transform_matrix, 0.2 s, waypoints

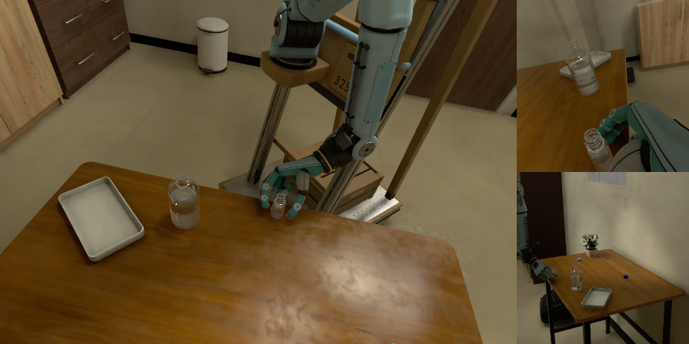R 550 322 27, 63 44 -64, 58 -82 0, 45, tips 15 15 125, 24 75 125, 6 76 125, -10 40 66, -21 39 60. Camera 880 635 576, -45 -55 -71, -83 55 10
matrix: 0.524 0.577 0.627 0.550 0.369 -0.817 0.443 0.322 0.768 -0.001 -0.641 0.027; gripper: 0.045; thumb: 0.015 0.015 0.125; index: 0.024 0.075 0.125; middle: 0.006 0.076 0.125; ring: -0.010 0.040 0.066; little: -0.021 0.039 0.060

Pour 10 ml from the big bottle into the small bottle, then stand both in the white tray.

gripper: 0.031; thumb: 0.015 0.022 0.125; index: 0.023 0.067 0.125; middle: 0.006 0.067 0.125
